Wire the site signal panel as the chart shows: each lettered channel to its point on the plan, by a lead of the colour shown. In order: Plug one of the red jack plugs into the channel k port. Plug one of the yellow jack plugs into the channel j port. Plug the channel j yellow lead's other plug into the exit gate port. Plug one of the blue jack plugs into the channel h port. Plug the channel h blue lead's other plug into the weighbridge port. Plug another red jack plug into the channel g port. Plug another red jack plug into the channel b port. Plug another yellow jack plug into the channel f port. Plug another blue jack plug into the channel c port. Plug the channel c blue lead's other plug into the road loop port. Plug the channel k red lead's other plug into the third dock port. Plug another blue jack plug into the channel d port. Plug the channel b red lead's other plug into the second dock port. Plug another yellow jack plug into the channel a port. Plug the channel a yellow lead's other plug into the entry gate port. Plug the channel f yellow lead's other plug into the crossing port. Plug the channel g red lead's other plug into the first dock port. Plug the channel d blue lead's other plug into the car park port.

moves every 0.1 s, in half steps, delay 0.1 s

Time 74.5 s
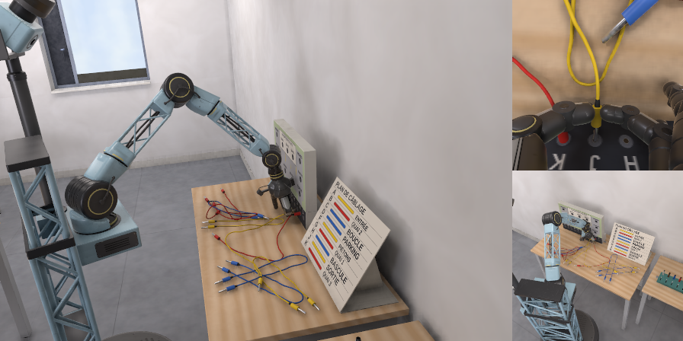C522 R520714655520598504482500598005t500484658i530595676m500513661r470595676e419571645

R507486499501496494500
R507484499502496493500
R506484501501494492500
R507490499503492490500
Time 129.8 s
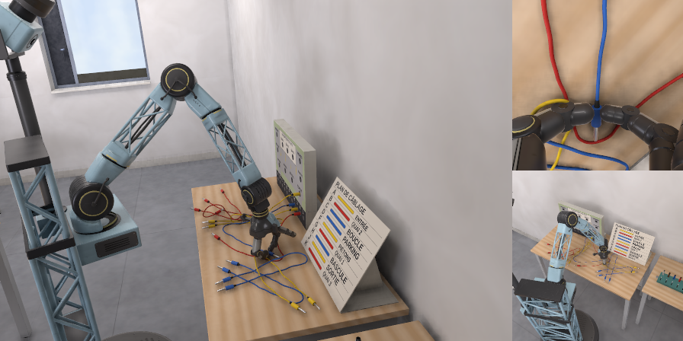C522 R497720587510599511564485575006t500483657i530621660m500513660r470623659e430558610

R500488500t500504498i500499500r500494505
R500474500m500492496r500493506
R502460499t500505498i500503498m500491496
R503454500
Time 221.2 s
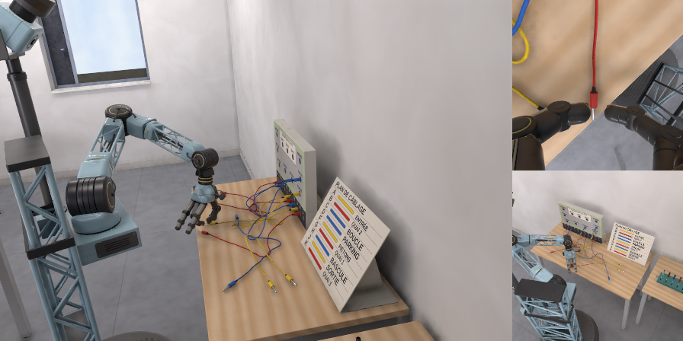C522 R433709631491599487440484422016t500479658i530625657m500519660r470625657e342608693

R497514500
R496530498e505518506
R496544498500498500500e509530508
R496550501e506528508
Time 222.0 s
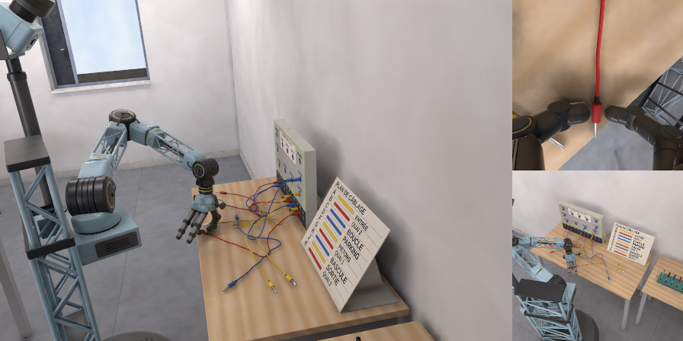C522 R432720631491599487441484421016t500479658i530625657m500518660r470625657e344614695

Rm500495500
R502498499t500499500m500498500
R502500499t500501498i500498502m500495497r500498502
Ri500495504r500495504
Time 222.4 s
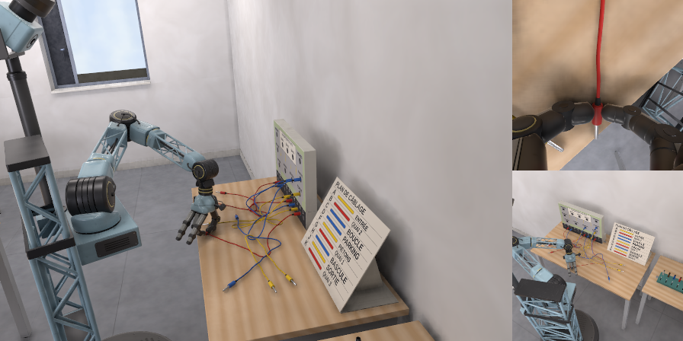C522 R432720631491599487440484421008t500483658i530625657m500515661r470625657e344615695

R500494500t500503498i500494505m500495497r500494505
R499484498i500494505r500494504
R499470498r500496503
R500460500i500497502e489478493
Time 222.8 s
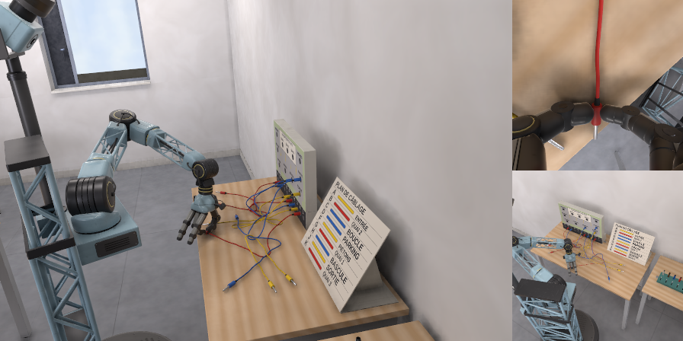C522 R432719631491599487440484421006t500483657i530619662m500513660r470619662e344614695

R500454500r500499501e488476491
R498456501t500503499i500499501e488476491
R500470500e493484495
Re499496498
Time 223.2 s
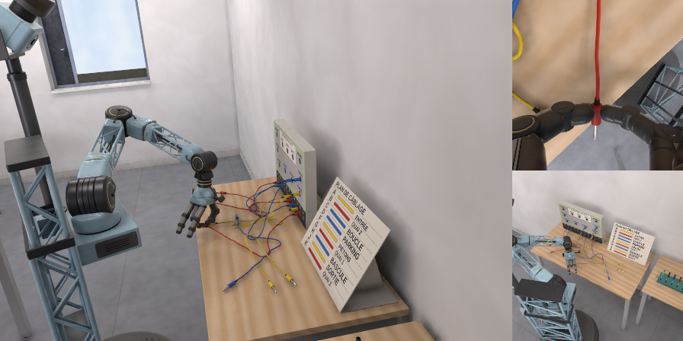C522 R432710631491599487440485421006t500483658i530616664m500513660r470616663e341609693

hold
Rt500504498i500498501m500494498r500498502
hold
R501500502501498502500t500505498i500497502m500493497r500496503
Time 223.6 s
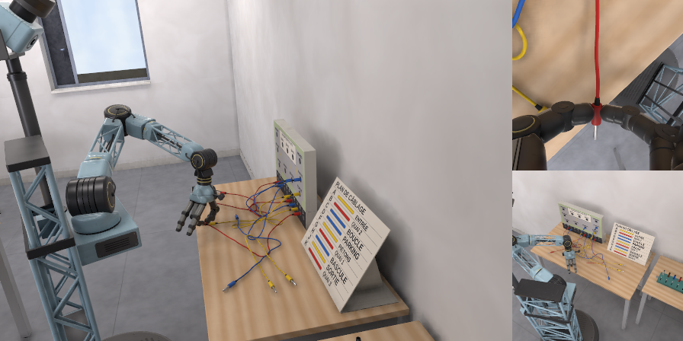C522 R432709631491599487440484421006t500484658i530616664m500513660r470616664e341608693

R507494505501490502500t500506497i500497502m500492496
R515486509501478502500i500496502m500491495r500497502
R525476516503458500500t500507497i500497502m500490495r500497502e498480494
R534468521503440500500t500507496i500497502m500489494r500496502e498472491
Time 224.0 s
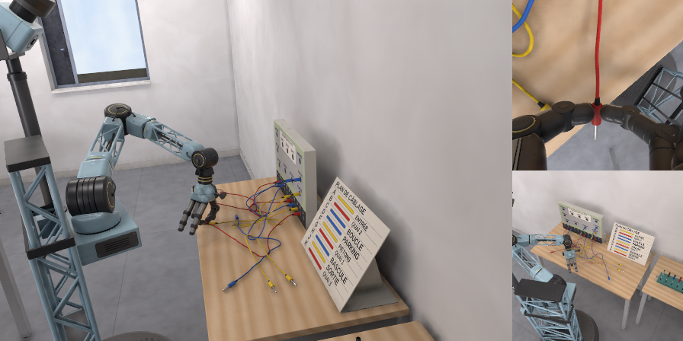C522 R433708632491599487447484417006t500484658i530612667m500513660r470612667e342606693

R545462525501426502500e505460486
R553456529501418502500t500508495i500497502m500487493r500497502e511450481
R556454530500416503500i500497502r500497502e511446479
R552450530500416503500t500509495i500496502m500486492r500497502e510440474
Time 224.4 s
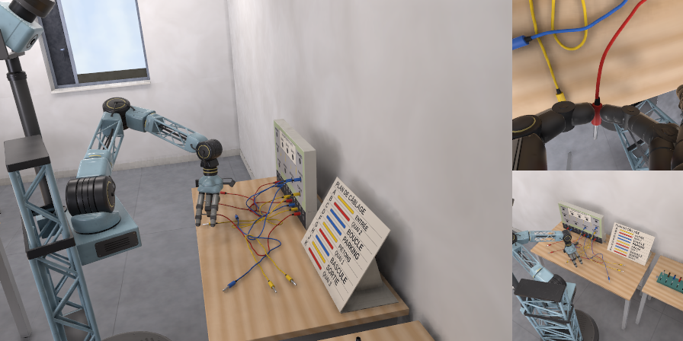C522 R442700637496599486493485401006t500484658i530609669m500513660r470608669e343599690

R549450533500414503500i500496502m500485492r500497502e509442473
R547452531501414504500t500510494i500497502m500484491r500497502e513442472
R550454532500414503500i500497502r500497502e517442469
R555456531500416503500t500511494i500497502m500483490r500496502e522440467
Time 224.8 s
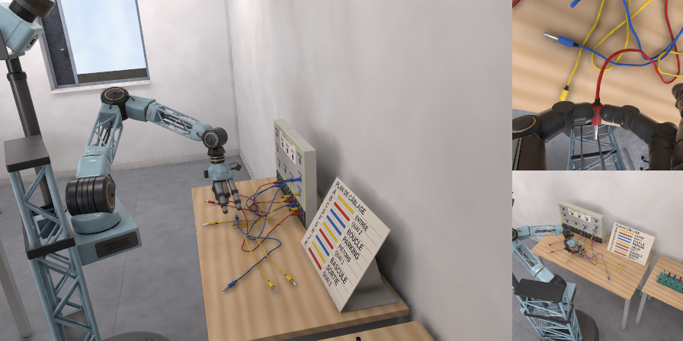C522 R453690643503599485551486415005t500484658i530604671m500513660r470605671e345586685

R556456530498416501500e527440463
R558456528498416501500t500512493i500497502m500482489r500497502e530440461
R558458528497416502500i500496502m500481488r500497501e535442460
R559460527497414502500e539444456
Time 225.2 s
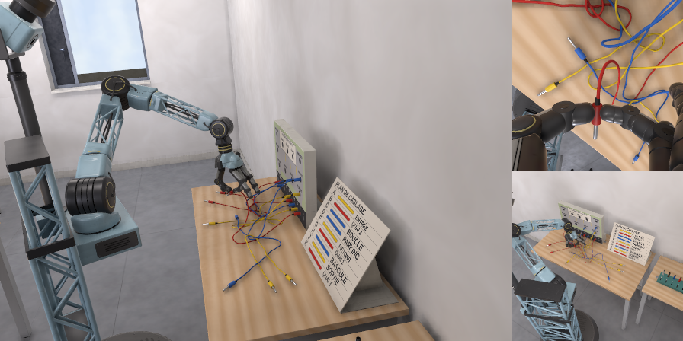C522 R464681649509599488591487460005t500484658i530602673m500513660r470601673e351574677

R560462524497414500500t500513492i500497501m500479487r500496501e541444452
R559462520497416500500i500497501r500497501e545444450
R560464519497416500500e549448449
R563468522497416500500e553454448
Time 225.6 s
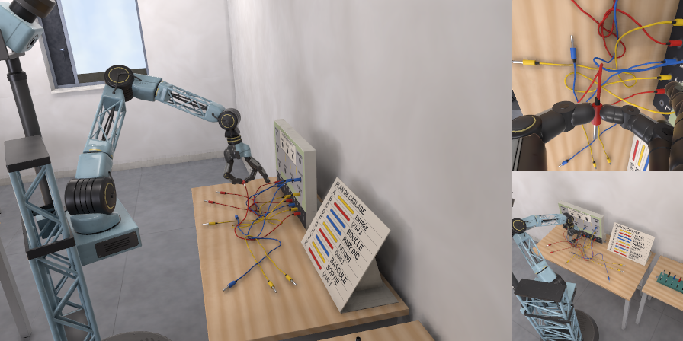C522 R477673654514599492597488520005t500484658i530597675m500513660r470597675e360563668

R564468521498414497500i500498501r500498501e555456447
R562464517498414497500e555458444
R562464515498414497500e557462443
R562464517498416497500e560468443
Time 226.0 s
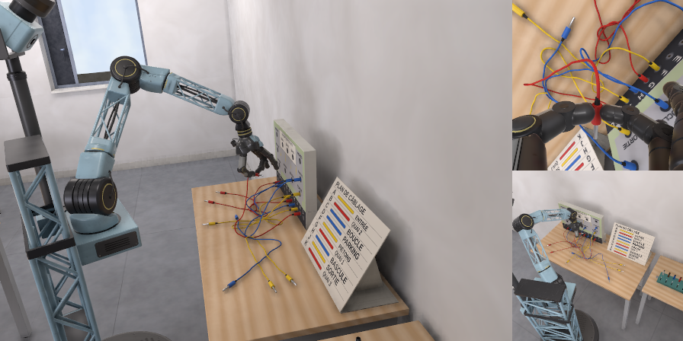C522 R490667658517599499568489573005t500484658i530595676m500513661r470595676e371554657

R563464519499416496500e564474445
R564464521499418496500e565482449
R562470517502428496500e562492459
R556476517502440496500
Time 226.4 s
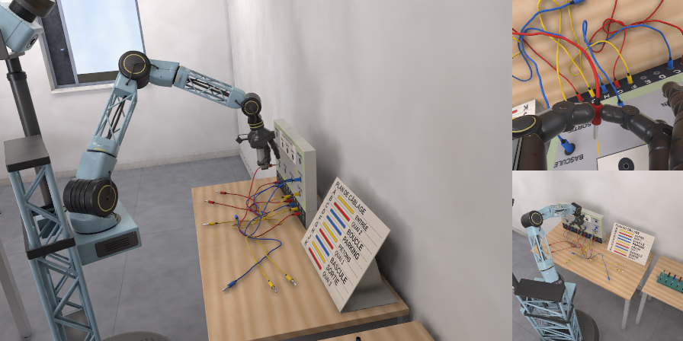C522 R503659662517598507514490599005t500484658i530595676m500513661r470595676e384549646

R545488515502460499500
R537496514502476499500
R526502510
R515502503
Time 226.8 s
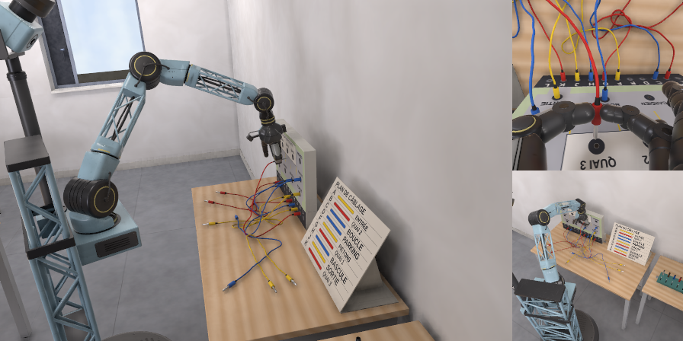C522 R513656666515598513482490598005t500484658i530595676m500513661r470595676e394551642

hold
hold
R500500500
hold
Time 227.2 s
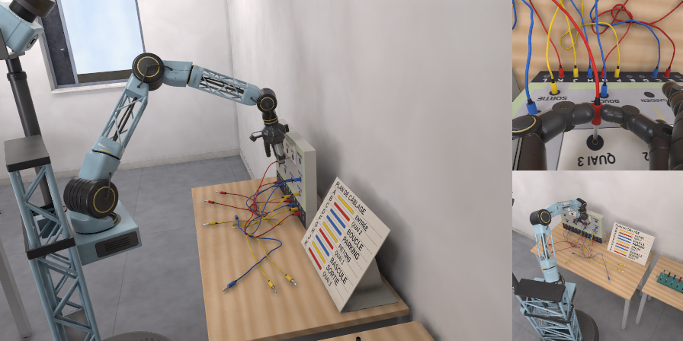C522 R515657666515598513481490598005t500484658i530595676m500513661r470595676e396552642

hold
R503500500
R508500501500498500500
R510500503
R510500503
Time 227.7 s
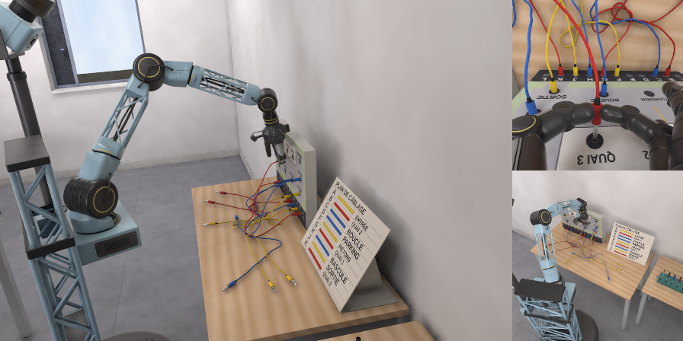C522 R516657666515598513481490598005t500484658i530595676m500513661r470595676e397552642

R508498504
R510498503
R509496498500498497500
R506492498502496496500
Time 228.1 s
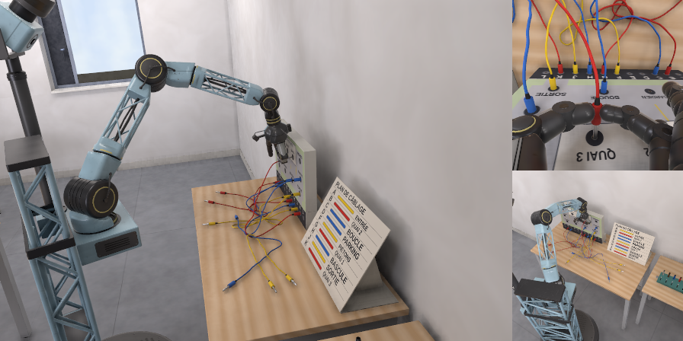C522 R518657667515598513481490598005t500484658i530595676m500513661r470595676e398553642

R503488498501496494500
R504486499501494494500
R507490502501492494500
R511494501502490493500e498498497
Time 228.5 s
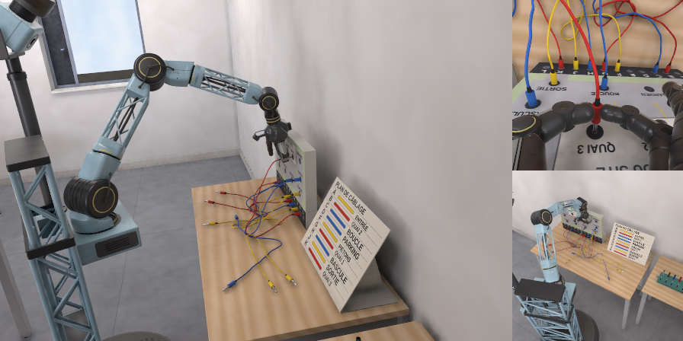C522 R519655666518597514477490597005t500484659i530595676m500513661r470595676e398552641

R512496503502490493500
R510496503502490493500
hold
hold
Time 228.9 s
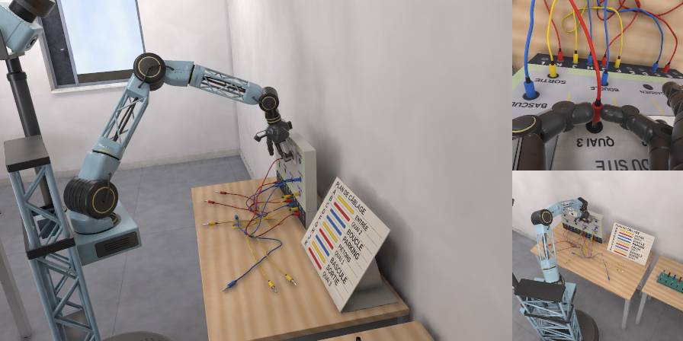C522 R521654666520596517470490595006t500484659i530595676m500513661r470595676e398551640

R502498503
hold
Rt500511493m500484490
R500500500t500504498m500494497
R499500498t500499500m500501500
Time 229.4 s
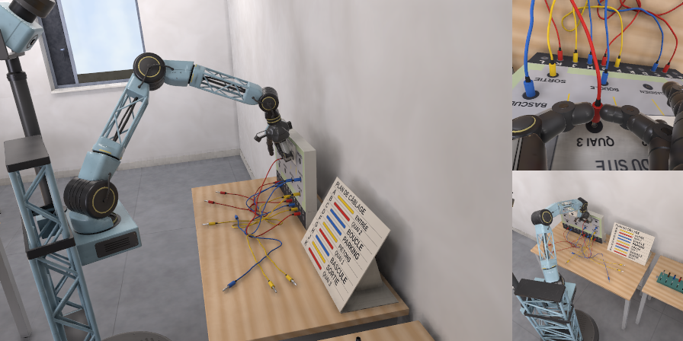C522 R521654666521596517470490595006t500484659i530595676m500513661r470595676e398551640

R498500497
R496500495t500499500m500501500
R495500497t500498500m500501500
R493500498i500502499m500502500r500502499
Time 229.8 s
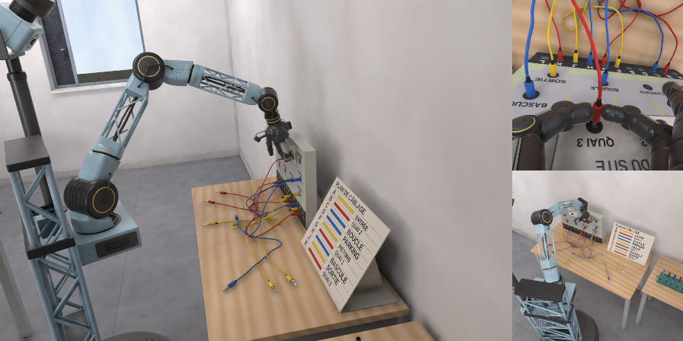C522 R520654666521596517470490595008t500483659i530595676m500514661r470595676e397551639

R486500498500498497500m500502499
R480502498500496497500t500503499i500530481m500498499r500530481
R482504499502494496500t500506499m500498499
R487508500502496496500t500506499m500499499
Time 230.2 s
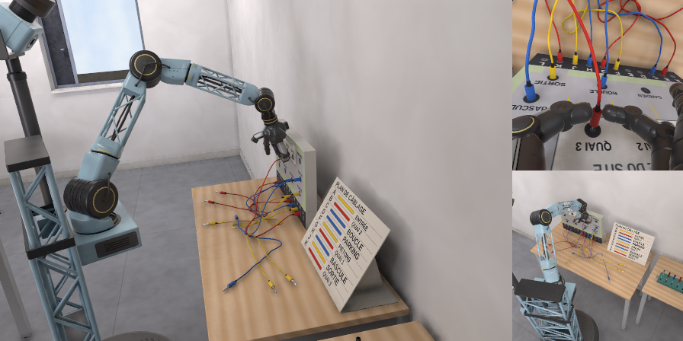C522 R517655666522596518468490594009t500483659i530611668m500515661r470611667e395549638

R494510499502496496500t500502500
R498508501500496497500t500502498i500501499m500495497r500501500
R504504502t500505496i500497503m500487494r500493505
R507502502t500510493i500493506m500481490
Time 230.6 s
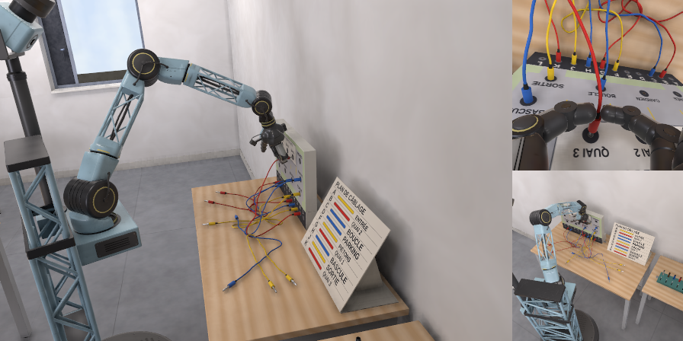C522 R516656666524595519465490593002t500487657i530624658m500512659r470625657e394547637

R514500505t500511493i500492507m500482489r500490508
R522500506i500490508m500483490r500495504
R526500507i500492506m500483490r500497502
R531500507i500493505r500498501
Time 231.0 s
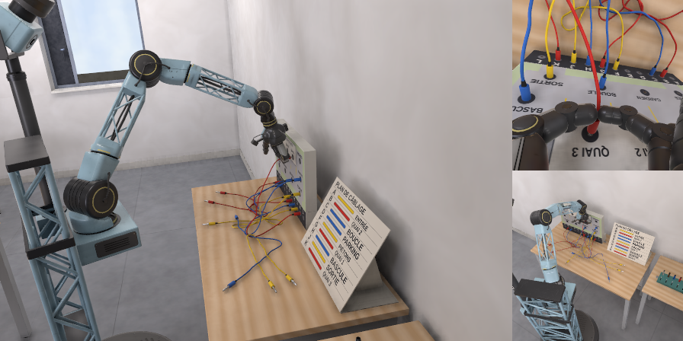C522 R518656667524595519465490593000t500488656i530614666m500510658r470610669e395548638

R529502505
R527500505r500499501
R525498506t500507497i500504497m500488494r500503498
R524500504t500499500i500508494m500498499r500511492
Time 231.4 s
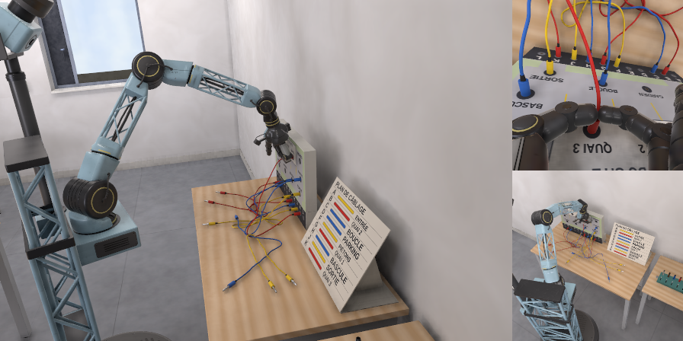C522 R520656667524595519465490593000t500488656i530609670m500510658r470609669e398550638

R515500503t500495502i500509493m500505502r500512490e502506506
R507500499t500494502i500510492m500506503e498500504
R506500498t500494503i500510492m500506503r500509492e498500501
R506500498t500494503r500509492
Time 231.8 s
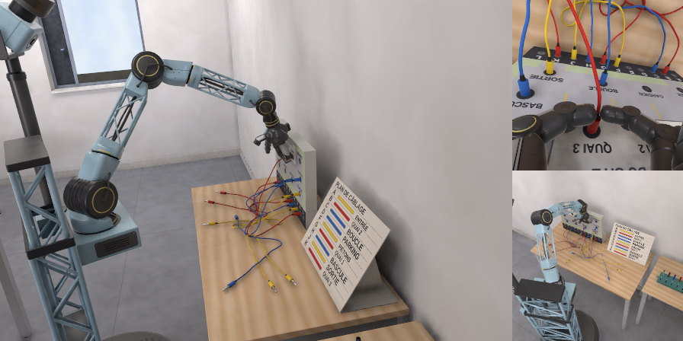C522 R520656667524595519465490593005t500486656i530619662m500514660r470617664e397550638

R504500499t500495502m500501500
Rt500499501m500499500r500505496
R498498501t500501500r500504496
R498500501r500502498
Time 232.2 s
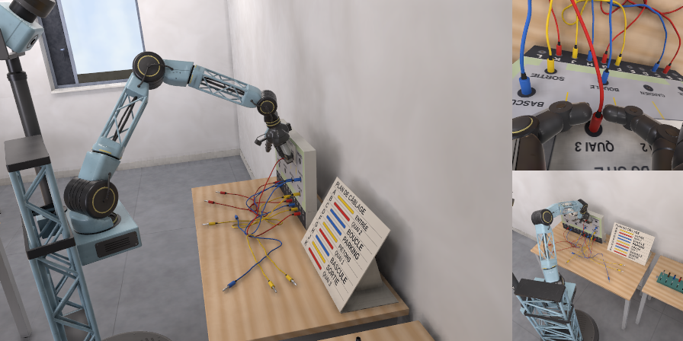C522 R521656667524595519465490593012t500481658i530624658m500516660r470623658e398550638

hold
R497500500
hold
hold
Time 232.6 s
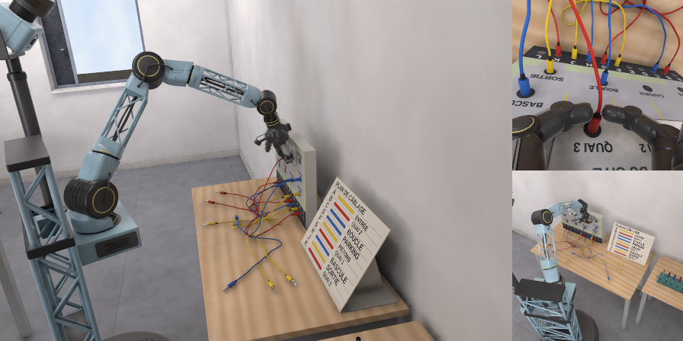C522 R521657667524595519465490593010t500482658i530624658m500515660r470625657e397550638

R502500499
hold
R499498498t500497500m500503500
R497496500
R493490498
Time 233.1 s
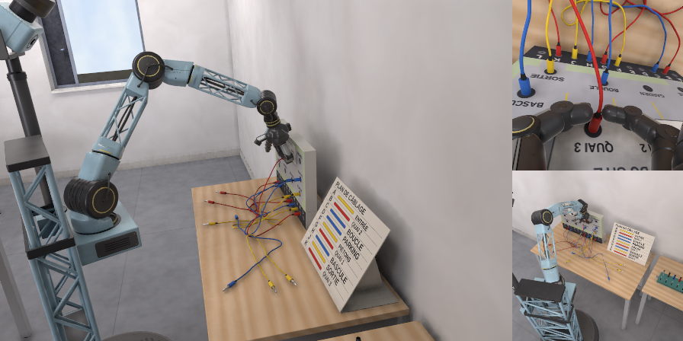C522 R521656667524595519465490593011t500482658i530624658m500516660r470625657e397550638

R485482494
R475474481500506500500
R467466465500516500500
R460472445500526503500e452470487
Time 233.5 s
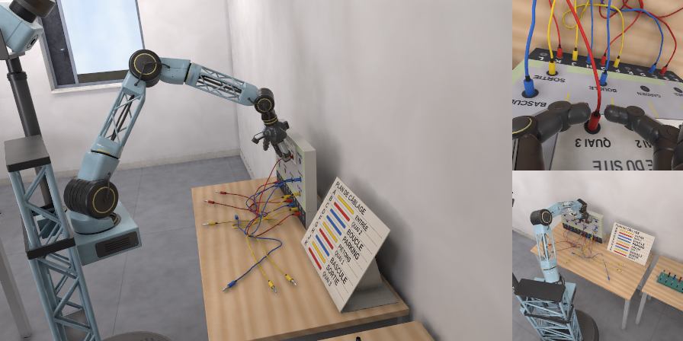C522 R518653665524595519466490594016t500479658i530624658m500518660r470625657e394547636

R452480429501538504500e445470488
R449496413499546506500e446474489
R451508399499552506500e453478491
R454520393499554506500e460488498
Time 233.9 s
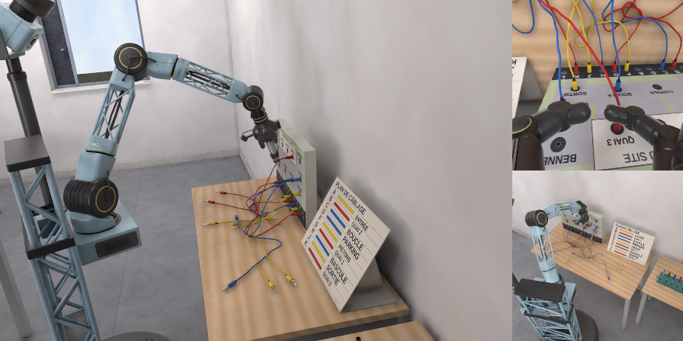C522 R509649652527595514490489599016t500479658i530624658m500518660r470625657e383540633

R460526397499556506500e469494506
R459530402499558506500e477504516
R462534406499560506500e481508525
R463544407501560504500e492516532
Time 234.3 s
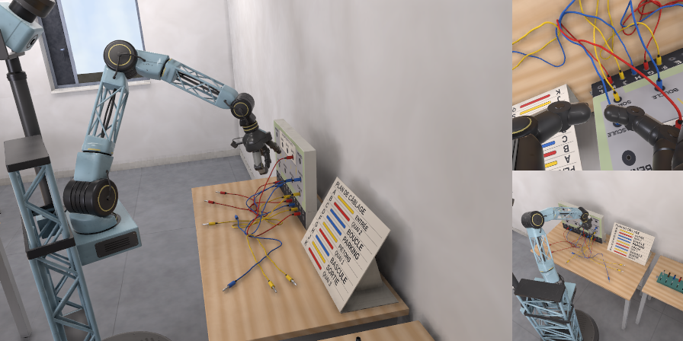C522 R500654631527596504529488595016t500479658i530624658m500518660r470625657e376538633

R467550406502562506500e504522538
R470554407504562505500e514528537
R472554405502562503500
R470554409502562503500
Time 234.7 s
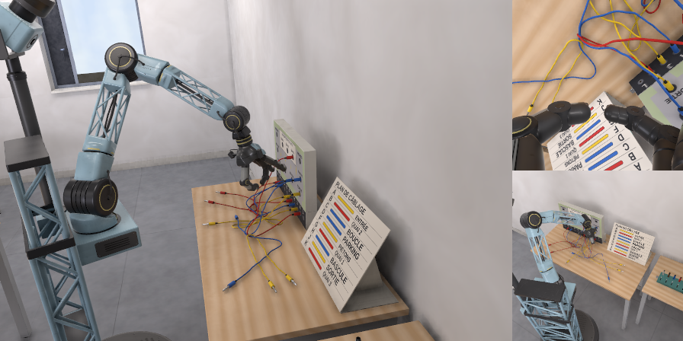C522 R492664611523597496567487573016t500479658i530624658m500518660r470625657e377542639

R468552411502562503500
R467550409504562502500e536536536
R464544406503564500500
R462542406503564500500
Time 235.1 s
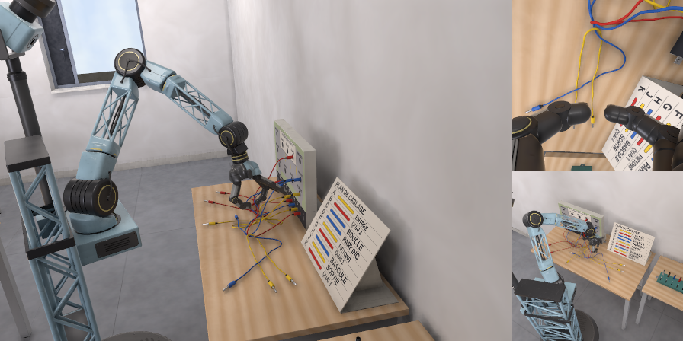C522 R485674593519598489592486536016t500479658i530624658m500518660r470625657e383548645

R463538404503564500500
R462538403504564499500e556534510
R460542404504564499500e562538507
R459548405503564498500e570542501
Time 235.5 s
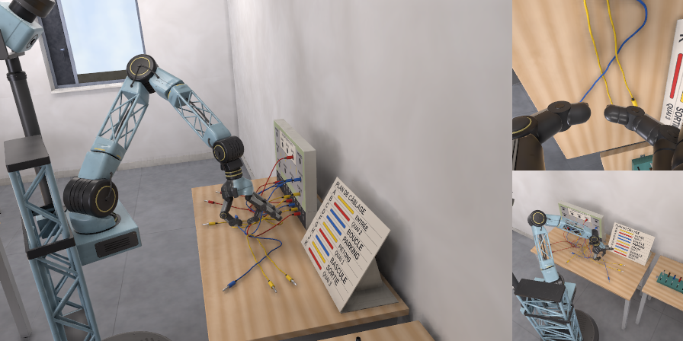C522 R477683573513598485599486491016t500479658i530624658m500518660r470625657e393555648

R462552406503564498500e578544495
R465554410503562498500e581544487
R469556418503556498500e581544480
R474558431502544499500
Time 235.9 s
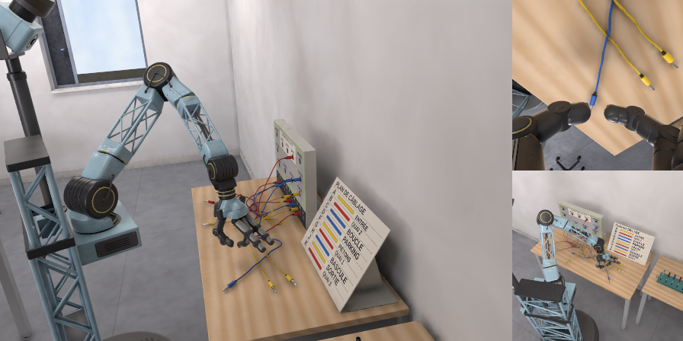C522 R469693554507598484584485448016t500479658i530624658m500518660r470625657e409563646

R481556454499530498500
R489550476499516498500
R494538492
R499522498e514512499
